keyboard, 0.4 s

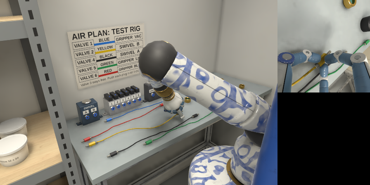R 176 500 843, 42 81 40, 89 -29 -35, 11, tips 0 -15 133, 10 5 132, -13 8 133. Base. Camera 532, -2 41 91, 100 5 0

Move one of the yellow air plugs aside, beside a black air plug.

> d4 f17 s11 q1 x11 index 0 1 0
